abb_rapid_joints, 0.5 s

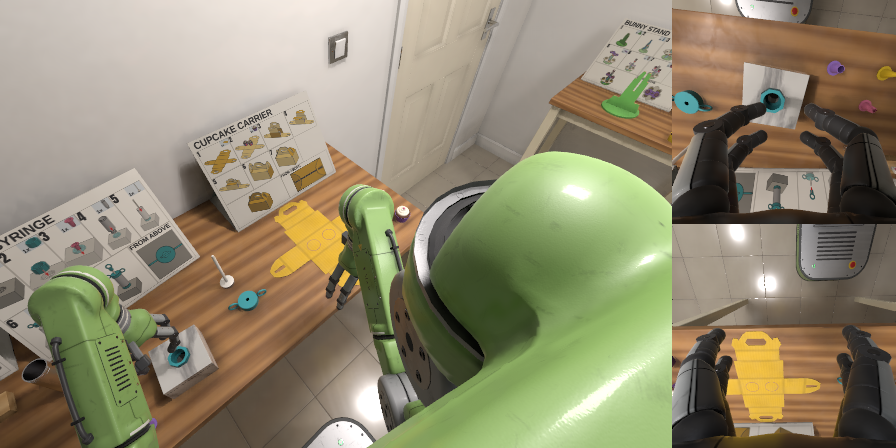R joints 29 -41 63 96 109 160 -10, 319 -331 152, 0 0 -100, 0 100 0, 126, tips 18 -74 147, 18 74 147, -18 74 147, -18 -74 147. L joints -14 0 38 80 107 162 35, 485 93 145, 0 0 -100, -6 100 0, 41, tips 19 30 146, 18 -28 146, -18 -28 146, -18 28 146. Torso joints 841. Base. Camera 88 -52 821, 46 -41 -79, -67 -74 0
T_ROB_R: MoveAbsJ [29.3,-41.3,62.7,95.8,109.1,160.4,-10.2], vmax, fine, tool0;
T_ROB_R: g_MoveTo 126.1;
T_ROB_R: Set_thumb [18.4,-73.8,146.7];
T_ROB_R: Set_index [18.4,73.6,146.7];
T_ROB_R: Set_middle [-18.4,73.6,146.7];
T_ROB_R: Set_ring [-18.4,-73.6,146.7];
T_ROB_L: MoveAbsJ [-14.4,-0.3,37.8,80.1,107.4,162.3,35.3], vmax, fine, tool0;
T_ROB_L: g_MoveTo 41.4;
T_ROB_L: Set_thumb [18.7,29.7,145.9];
T_ROB_L: Set_index [18.4,-27.7,145.8];
T_ROB_L: Set_middle [-18.4,-27.7,145.7];
T_ROB_L: Set_ring [-18.4,28.0,145.7];
Set_torso [841.3];
Set_base [0.0,0.0,0.0];

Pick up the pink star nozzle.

T_ROB_R: MoveAbsJ [29.3,-40.2,60.8,96.6,108.6,160.9,-10.7], vmax, fine, tool0;
T_ROB_L: MoveAbsJ [-1.2,1.8,26.5,87.6,113.7,155.2,73.7], vmax, fine, tool0;
T_ROB_L: g_MoveTo 42.2;
T_ROB_L: Set_thumb [18.7,29.2,146.9];
T_ROB_L: Set_index [18.4,-29.3,146.3];
T_ROB_L: Set_middle [-18.4,-28.6,146.5];
T_ROB_L: Set_ring [-18.4,28.9,146.6];
Set_torso [843.6];
Set_base [0.0,0.2,0.0];
